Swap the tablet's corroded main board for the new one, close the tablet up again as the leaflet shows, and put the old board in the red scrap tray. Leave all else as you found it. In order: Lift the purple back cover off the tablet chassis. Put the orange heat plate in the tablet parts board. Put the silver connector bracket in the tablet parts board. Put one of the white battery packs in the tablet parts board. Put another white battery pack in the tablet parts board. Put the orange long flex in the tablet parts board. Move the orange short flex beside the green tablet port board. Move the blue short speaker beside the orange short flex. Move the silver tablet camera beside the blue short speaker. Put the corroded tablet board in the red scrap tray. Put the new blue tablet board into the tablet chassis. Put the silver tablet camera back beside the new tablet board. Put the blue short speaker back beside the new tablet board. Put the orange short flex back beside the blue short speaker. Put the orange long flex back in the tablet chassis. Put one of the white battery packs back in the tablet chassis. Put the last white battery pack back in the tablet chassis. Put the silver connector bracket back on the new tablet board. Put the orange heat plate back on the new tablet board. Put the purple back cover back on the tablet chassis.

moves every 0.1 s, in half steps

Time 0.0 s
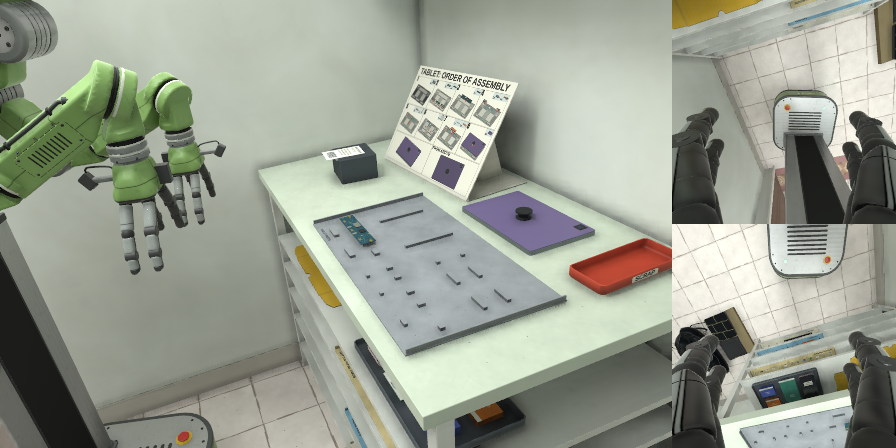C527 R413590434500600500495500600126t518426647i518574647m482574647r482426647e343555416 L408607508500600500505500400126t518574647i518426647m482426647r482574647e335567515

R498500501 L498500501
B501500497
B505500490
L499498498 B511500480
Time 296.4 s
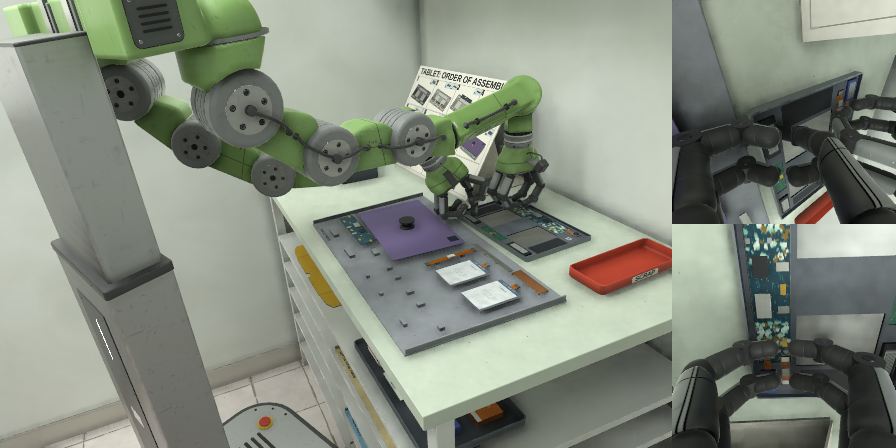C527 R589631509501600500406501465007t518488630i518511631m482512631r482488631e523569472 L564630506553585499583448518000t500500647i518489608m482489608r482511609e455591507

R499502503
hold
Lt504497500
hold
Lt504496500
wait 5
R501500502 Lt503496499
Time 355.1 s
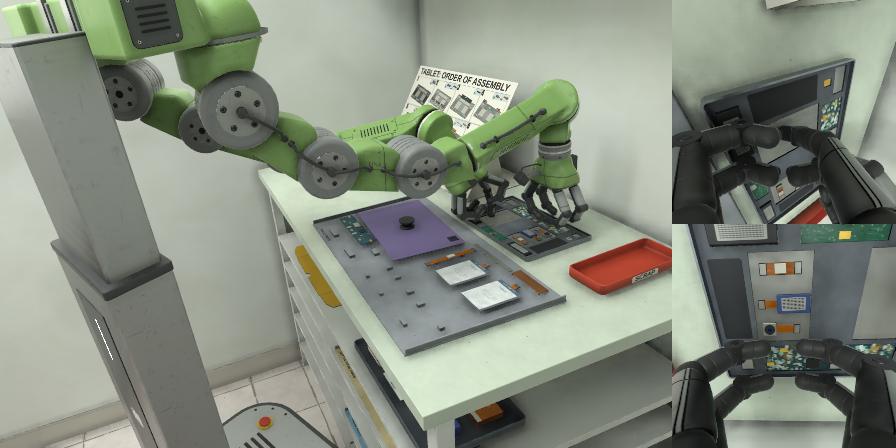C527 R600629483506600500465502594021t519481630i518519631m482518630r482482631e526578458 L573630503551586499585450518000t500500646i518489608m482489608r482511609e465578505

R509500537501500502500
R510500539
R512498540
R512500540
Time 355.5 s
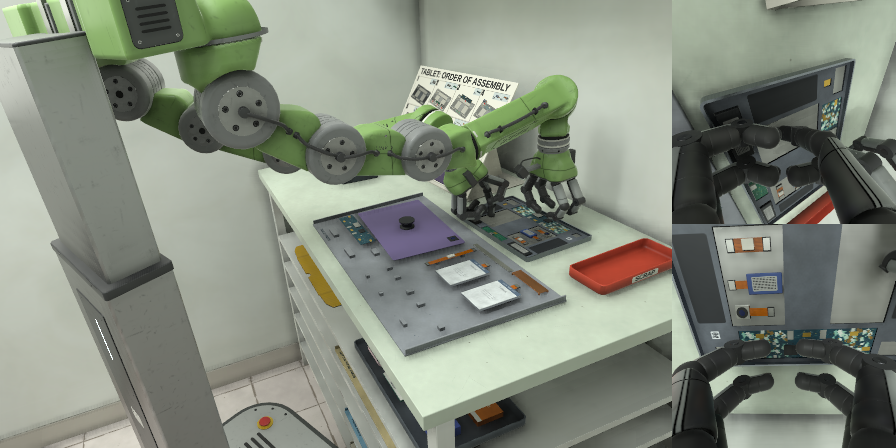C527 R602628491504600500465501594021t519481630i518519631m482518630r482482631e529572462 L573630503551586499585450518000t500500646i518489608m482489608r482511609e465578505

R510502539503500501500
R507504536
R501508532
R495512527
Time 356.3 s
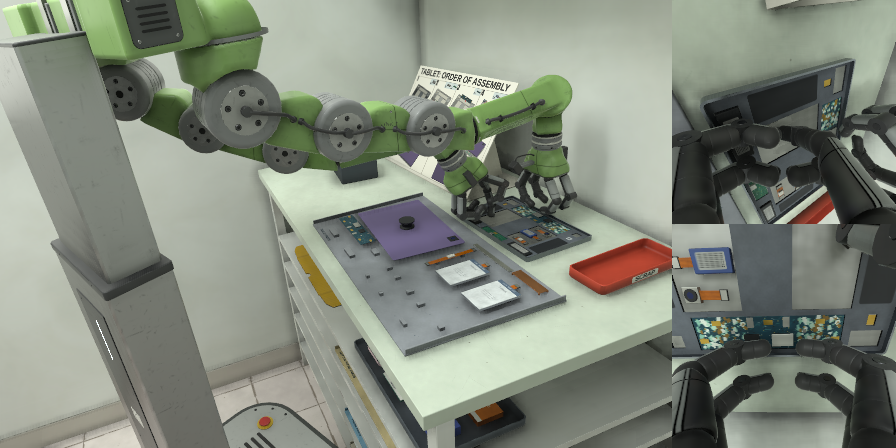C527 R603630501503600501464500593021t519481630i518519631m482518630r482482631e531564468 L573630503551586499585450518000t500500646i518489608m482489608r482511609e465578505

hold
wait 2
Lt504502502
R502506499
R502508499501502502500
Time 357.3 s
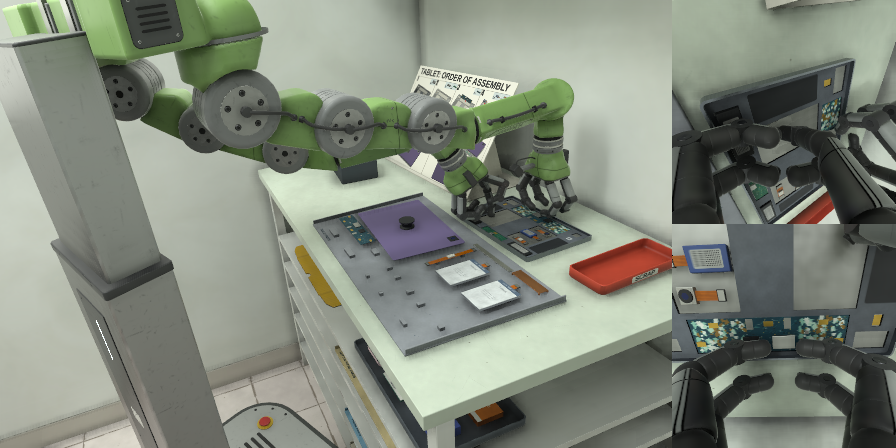C527 R603632501503600502465500594021t519481630i518519631m482518630r482482631e532563468 L573630503551586499585450518000t500500646i518489608m482489608r482511609e465578505

R500504500
hold
hold
hold
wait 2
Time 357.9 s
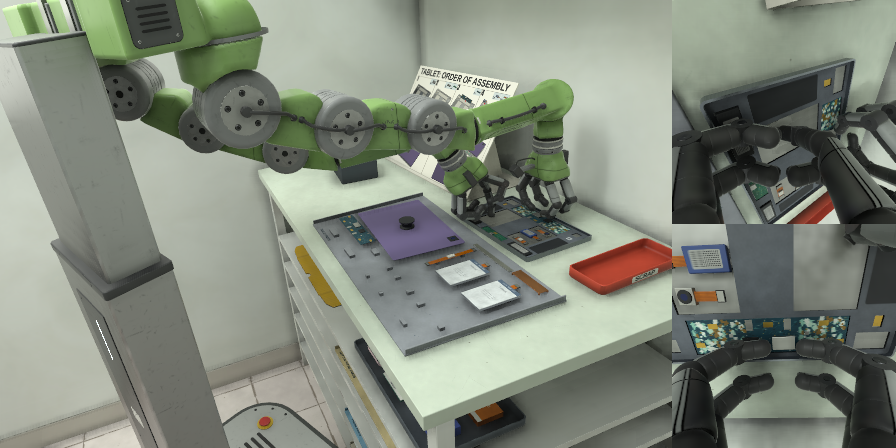C527 R603632501503600502465500594021t519481630i518519631m482518630r482482631e531563468 L573630503551586499585450518000t500500646i518489608m482489608r482511609e465578505

R503504501
hold
R502506499
hold
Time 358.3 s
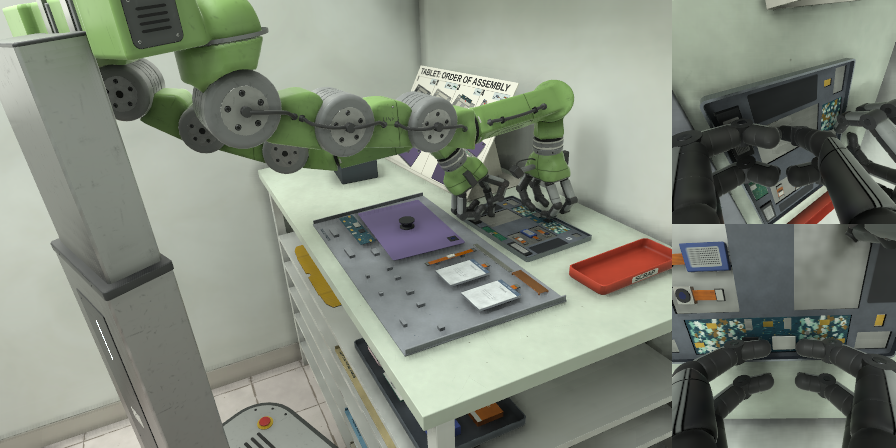C527 R603633501503600501465500594021t519481630i518519631m482518630r482482631e532562468 L573630503551586499585450518000t500500646i518489608m482489608r482511609e465578505

R502506499
R503506501
R501504502499500498500
R500502500
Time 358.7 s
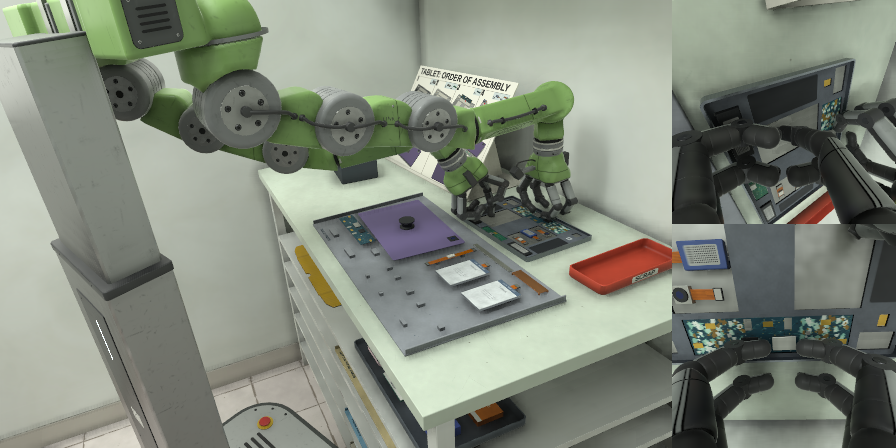C527 R603634501504600501465500594021t519481630i518519631m482518630r482482631e532562468 L573630503551586499585450518000t500500646i518489608m482489608r482511609e465578505

R500504500500500500500
hold
R500502500
hold
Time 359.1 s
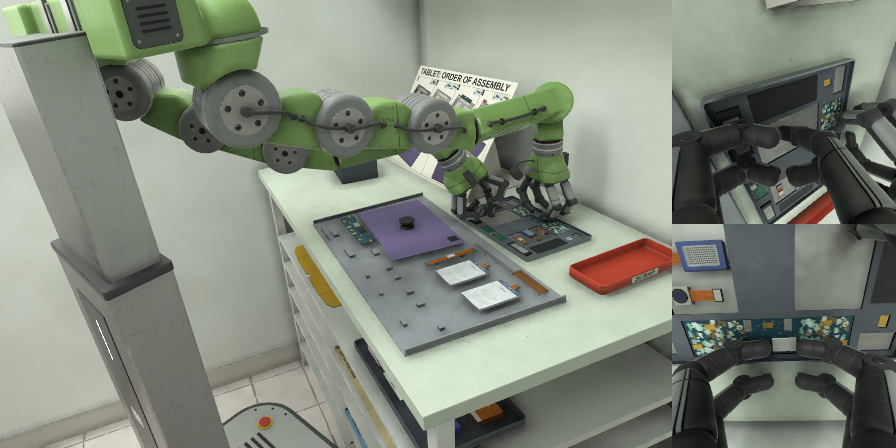C527 R603634501504600501465500594021t519481630i518519631m482518630r482482631e532563468 L573630503551586499585450518000t500500646i518489608m482489608r482511609e465578505

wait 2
Rt500505500i500496500m500496500r500504500
Rt500506500i500495500m500495500r500505500
Ri500495500m500495500r500505500
Rt500499500i500499500m500495500r500505500
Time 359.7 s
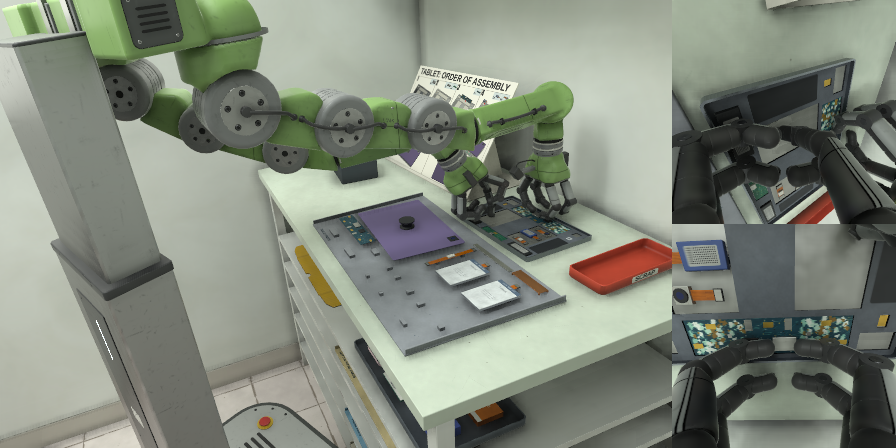C527 R603634501504600501465500594016t519485631i518517632m482514631r482486631e532563468 L573630503551586499585450518000t500500647i518489608m482489608r482511609e465578505

Rm500495500r500505500
Rm500495500r500505500 Lt503501503
Rm500495500r500505500
Rm500495500r500505500
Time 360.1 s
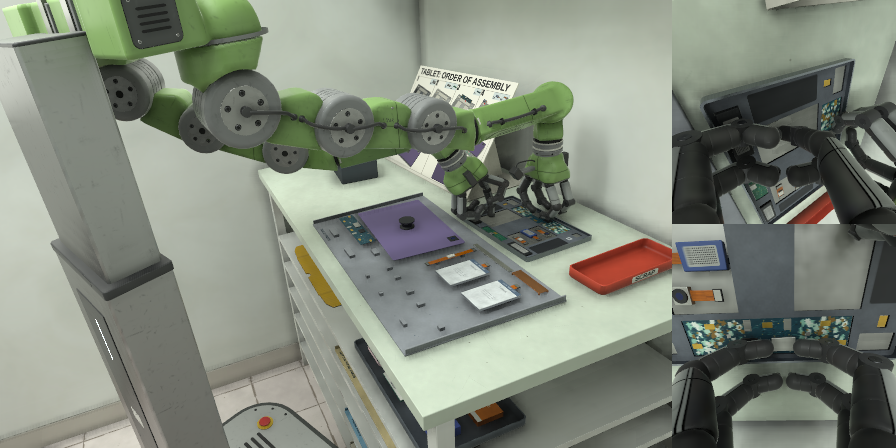C527 R603634501503600501465500594016t519484631i518516631m482509631r482491631e532563468 L573630503551586499585450518000t500499647i518489608m482489608r482511609e465578505

Rt500502500i500498499m500499499r500501499
Rt500505498i500493497m500496497r500504497
Ri500492496m500495496r500505496
Rt500506497i500490495m500493496r500507496 Lt504502502
Rt500507497i500489495
Rm500493496r500507496
Rt500508496i500488494m500492496r500508496
Ri500487493m500491495r500509495
Rt500509495i500486493r500510495
Ri500485492m500490494r500510494
Rt499510494i500484491m500489493r500511493
hold
Rt500511494i500483490m500487492r500512492
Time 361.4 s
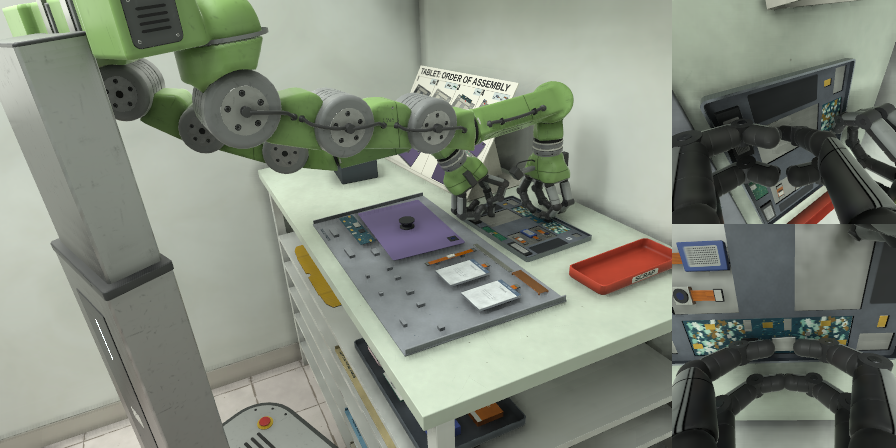C527 R603634501503600501465500594015t518485631i518516631m482506629r482494629e532563468 L573630503551586499585450518000t500500647i518489608m482489608r482511609e465578505

Rt500512493i500482489r500513491
R501500502i500481489m500486491r500514491
hold
R500498500t500513492i500479488m500485490r500515490
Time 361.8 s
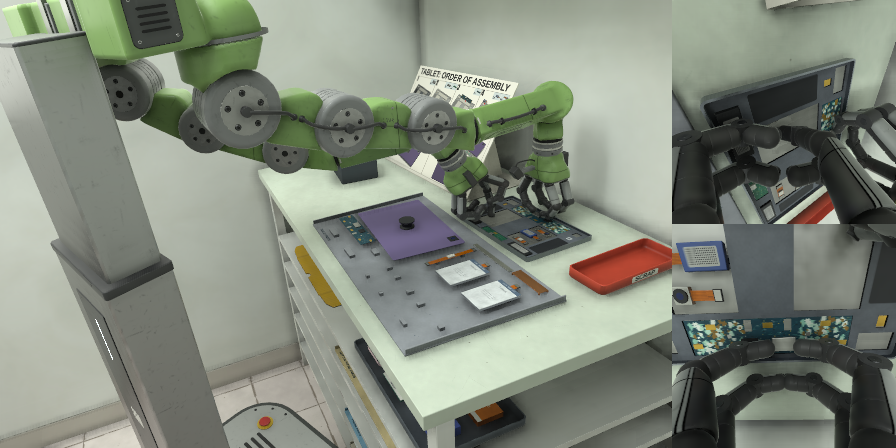C527 R603633501503600501465500594015t518485631i518516631m482506629r482494629e531563468 L573630503551586499585450518000t500500647i518489608m482489608r482511609e465578505

Ri500479487m500484489r500516489
Rt500514491i500478486m500483488r500517488
R502498499
hold
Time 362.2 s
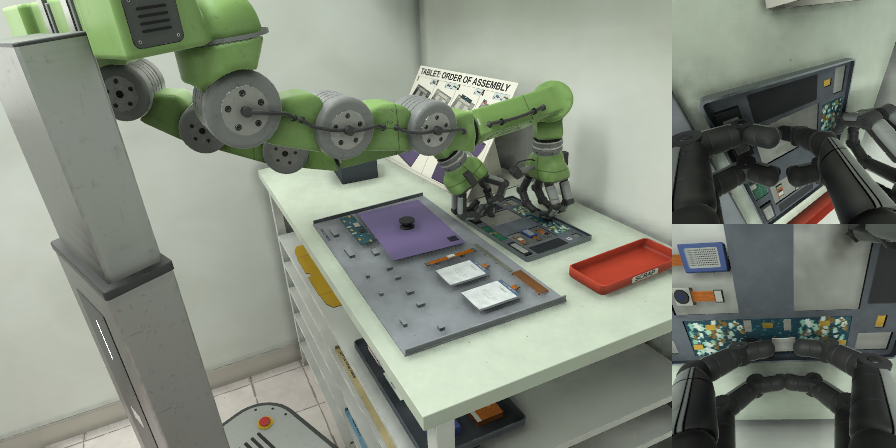C527 R603633501503600501465500594015t518485631i518516631m482506629r482494629e531564468 L573630503551586499585450518000t500500647i518489608m482489608r482511609e465578505

R502498499 Lt503502502
R500498500
Rt501515490
R500498500
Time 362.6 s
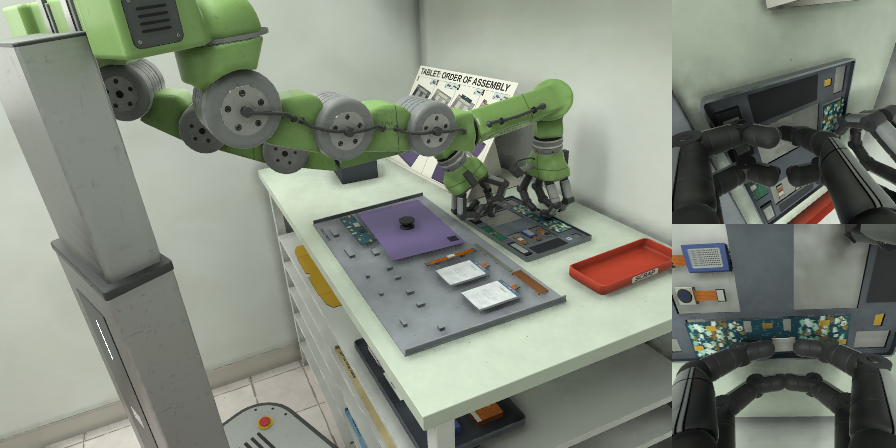C527 R603632501504600502465500594015t518485631i518516631m482506629r482494629e531564468 L573630503551586499585450518000t500500646i518489608m482489608r482511609e465578505

R500500500
Lt503501502
R501500502
Lt503500502
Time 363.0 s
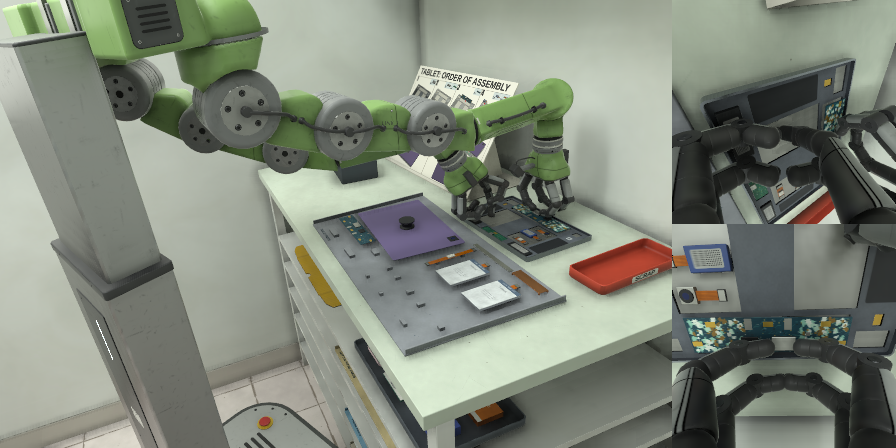C527 R603632501504600501465500594015t519485631i518516631m482506629r482494629e531564468 L573630503551586499585450518000t501500646i518489608m482489608r482511609e465578505

R500498500
R500498500
hold
hold
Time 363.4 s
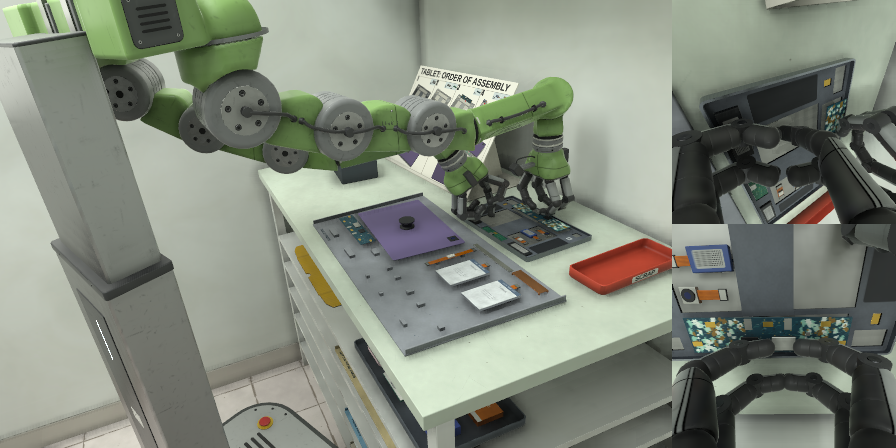C527 R603631501504600501465500594015t519485631i518516631m482506629r482494629e531564468 L573630503551586499585450518000t500500646i518489608m482489608r482511609e465578505

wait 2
R500500500
R500498500 Lt503500503
R500496500
R500492500
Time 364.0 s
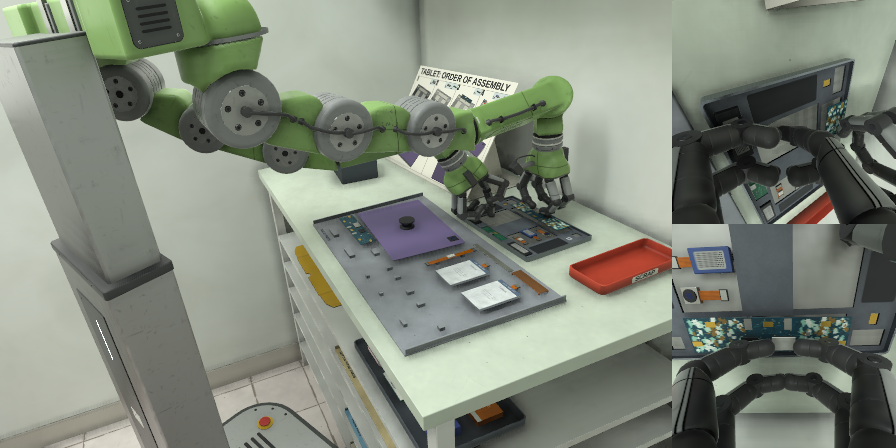C527 R603631501503600502465500594015t519485631i518516631m482506629r482494629e531564468 L573630503551586499585450518000t500499647i518489608m482489608r482511609e465578505

R502488499
R502486499 L491540499t503501502
R501484497 L491538499
R501482496 L491534499
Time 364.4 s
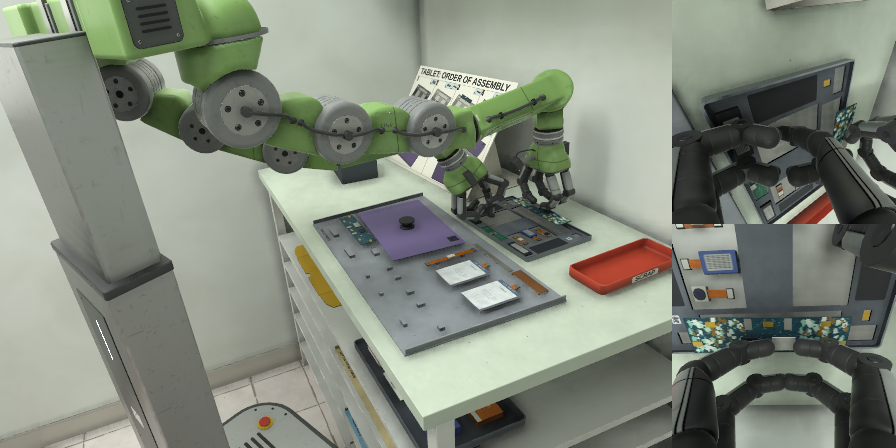C527 R603627500504600502465500594015t519485631i518516631m482506629r482494629e531564467 L573630503551586499585450518000t500499647i518489608m482489608r482511609e465578506

R501482491 L491528499t503502502
R501482485 L492524496
R502486476 L493518498
R502490470 L493510498t503501501
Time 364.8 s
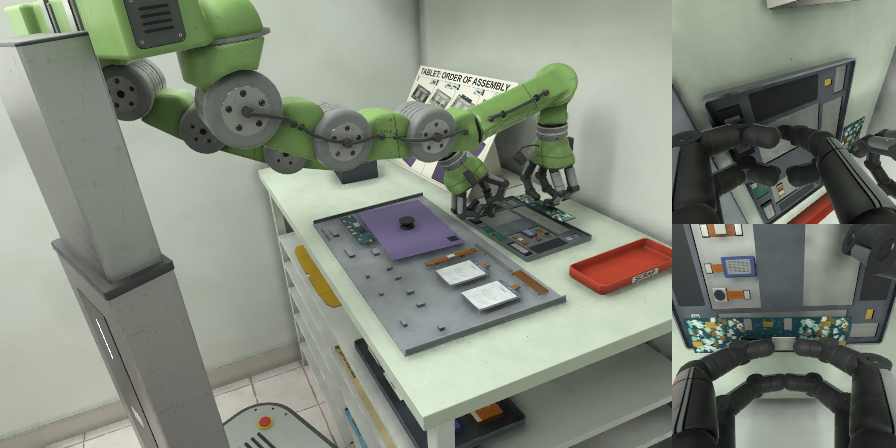C527 R604624497504600502465500594015t519485631i518516631m482506629r482494629e530566466 L573630503550587499585451518000t501500648i518489608m482489608r482511609e465578505

R501490468 L494502500
R500490464 L494494500
R500488464 L494486502t501500500
R498488465500502500500 L494476500
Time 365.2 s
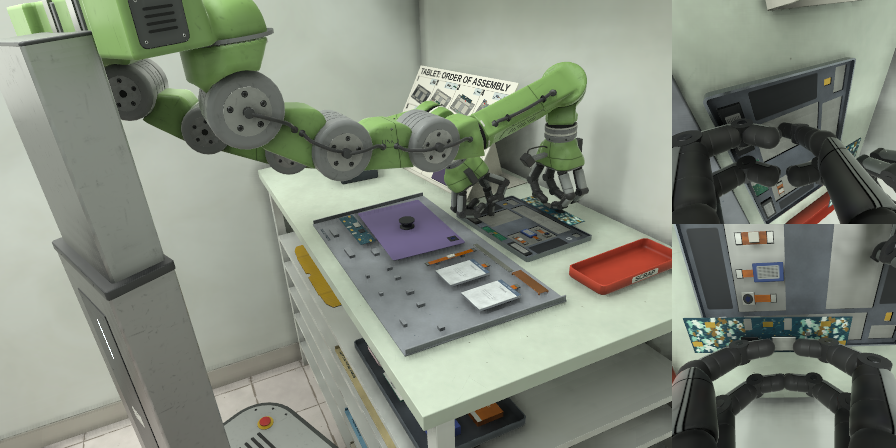C527 R605622490503600502465500594015t519485631i518516631m482506629r482494629e530569462 L573628503549587499586452518000t503501648i518489608m482489608r482511609e465578505

R498486465501510497500 L494472500t498499499
R495490463501518496500 L493474498t497499499
R498490465500526494500 L493482498
R498492465500530494500 L492488501
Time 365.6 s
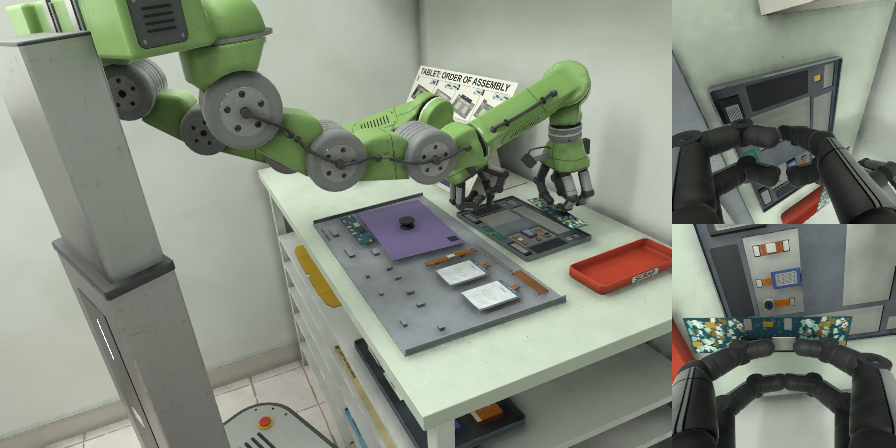C527 R605620482507600502479500598015t519485631i518516631m482506629r482494629e528573458 L572624503549587499586452518000t500500647i518489608m482489608r482511609e464578505

R500490466502530493500 L484488504
R500490466502530493500 L478482504
R502490465500532494500 L470474505
R502492465500532494500 L462468505
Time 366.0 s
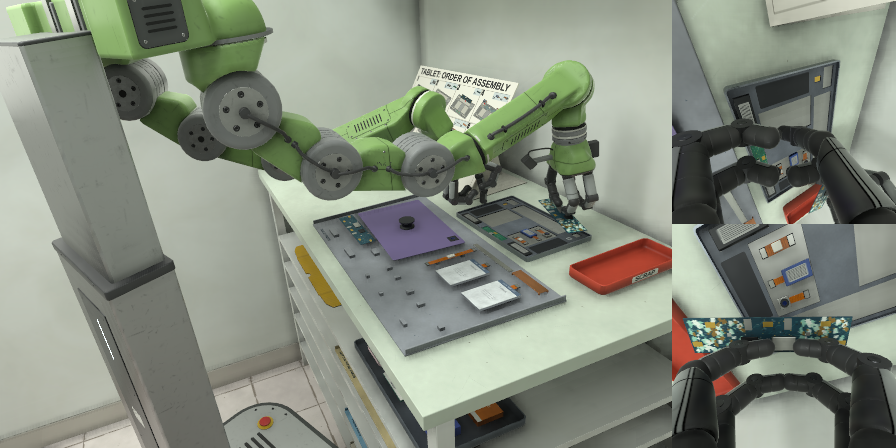C527 R607619475512599500501500600015t519485631i518516631m482506629r482494629e527577454 L568620504549587499586452518000t500500647i518489608m482489608r482511609e462582506

R505494466500530494500 L455464510
R505496466500530494500 L449462516
R507496466497530492500 L443464525
R509496465497530492500 L437470531
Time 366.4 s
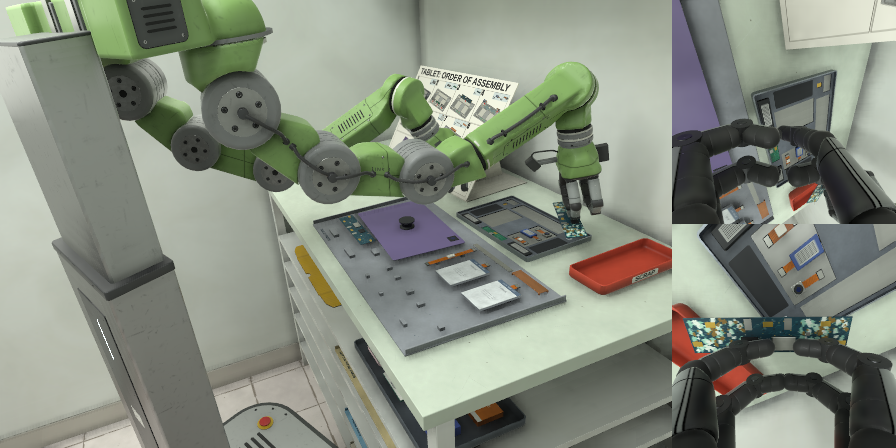C527 R609618468517599496523500597015t519485631i518516631m482506629r482494629e526579452 L557613507550587499586451518000t500500647i518489608m482489608r482511609e456588507

R509498467497530492500 L433474537
R509498467497530492500 L431474540
R509496465497532492500 L432474542
R509494465497532492500 L432474542
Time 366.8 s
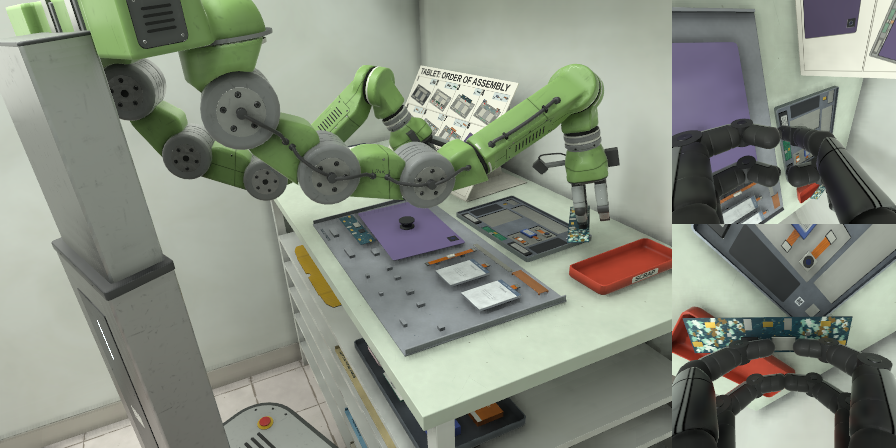C527 R611618461520598491544499590015t519485631i518516631m482506629r482494629e526580450 L543607516550587499585451518000t500500647i518489608m482489608r482511609e449594511

R507496468497530492500 L432476542
R507498468495530493500 L432476542
R507498468495530493500 L431478540
R510496469495530493500 L431480540
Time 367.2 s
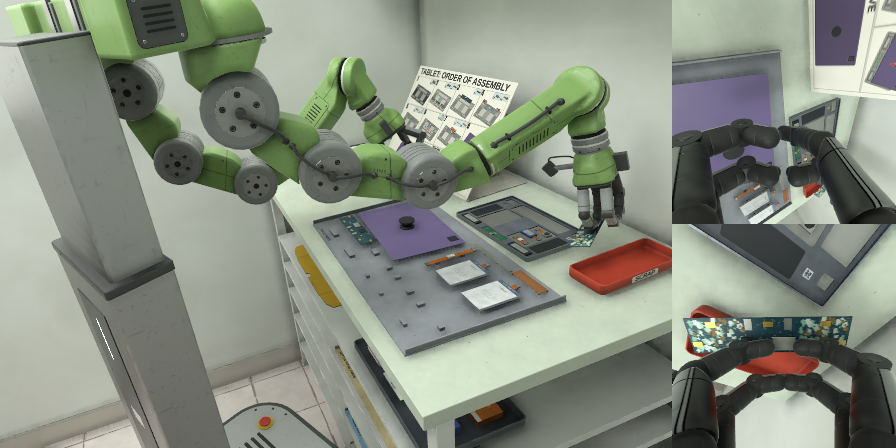C527 R614618454522596484562499578015t519485631i518516631m482506629r482494629e527580449 L530603524550587499585451518000t500500647i518489608m482489608r482511609e441597515

R510498469496532495500 L431482540
R510498469494532496500 L430482540
R511496466494530494500 L430482542
R511498466494530494500 L432484546
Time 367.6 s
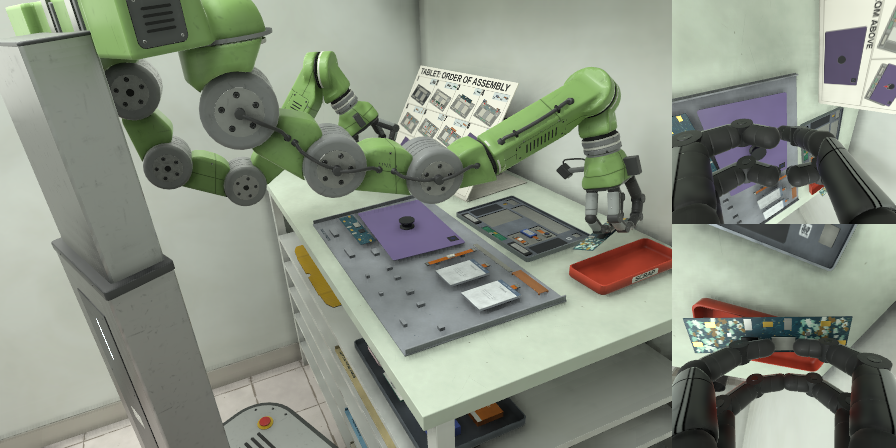C527 R617618446520595475578500562015t519485631i518516631m482506629r482494629e529578448 L516599532550587499585451518000t500500647i518489608m482489608r482511609e434599518

R509498467496530495500 L432484546
R507496468494530496500 L430484547e454486514
R507496468494530496500e518474498 L430484547
R508496469494528496500 L430486547e447476506
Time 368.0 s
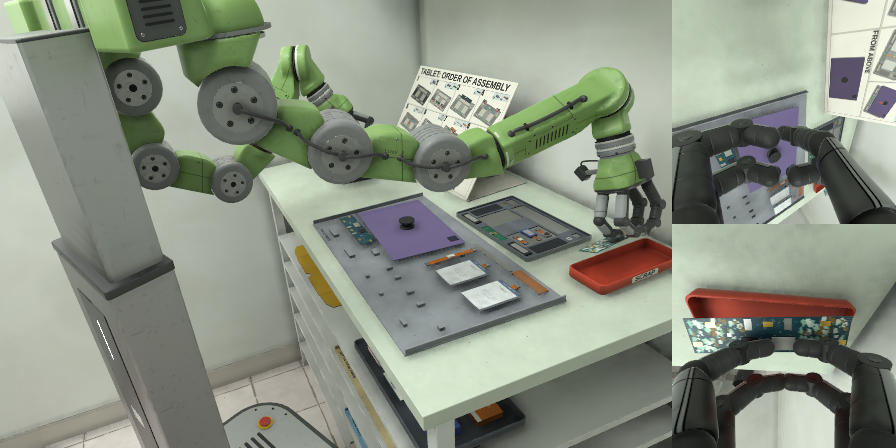C527 R619618439516593468590499544015t519485631i518516631m482506629r482494629e532572447 L502596542550587499585451518000t500500647i518489608m482489608r482511609e424598521

R507504472495522498500e518480496 L429490545
R508498476497516497500 L431484544e447468500
R501514480e509498495 L433488543
R502506489t500515489i499478486 L435480543e460472500
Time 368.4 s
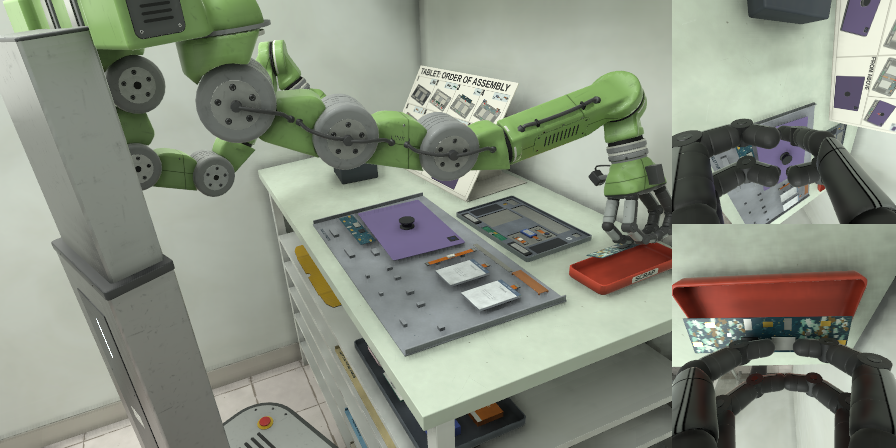C527 R621620435514592464594500535015t519485631i518516631m482506629r482494629e535567446 L489593551549587499586452518000t500500647i518489608m482489608r482511609e414593522

R494520496e499516498 L437490538
R500506500i499478486 L443484536
R494514500 L447492530
R498504501 L456490526
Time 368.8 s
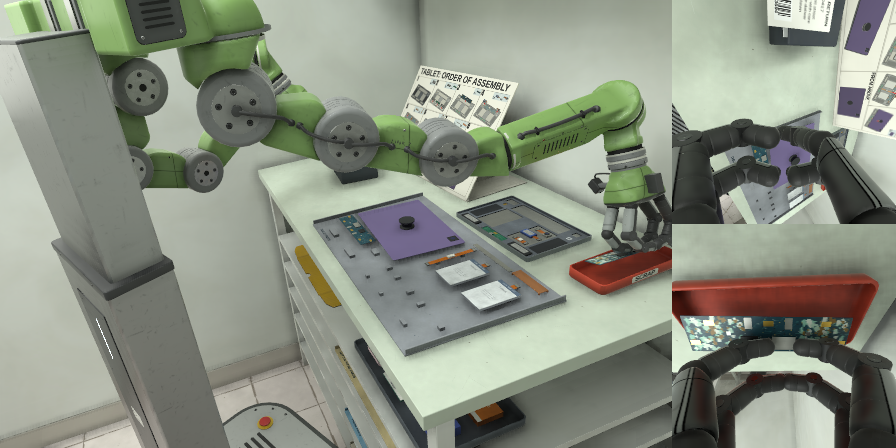C527 R621622434514592464594499535015t519485631i518516632m482506629r482494629e535569446 L478590558549587499586452518000t500500647i518489608m482489608r482511609e407590522

R494506500 L465496521
R496502499 L472496517
L478496510
L485496505
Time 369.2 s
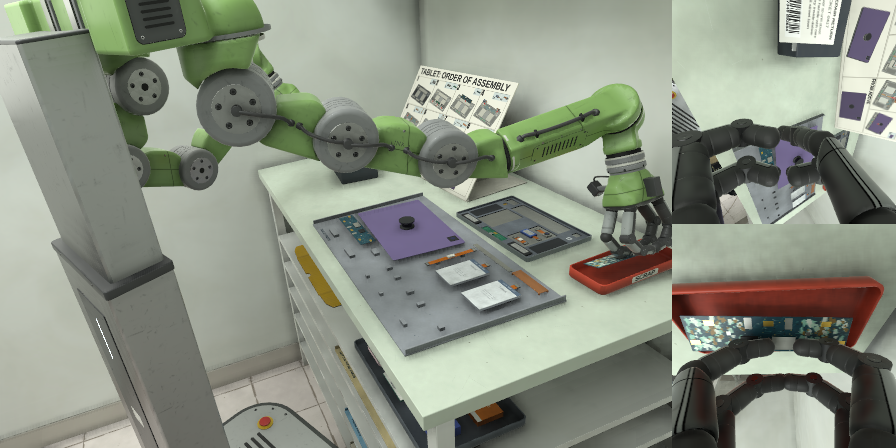C527 R621624434514592464594499535015t519485631i518516632m482506629r482494629e535570446 L473589561549587499586452518000t500500647i518489608m482489608r482511609e404588521

hold
L496500501
hold
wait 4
R494494500
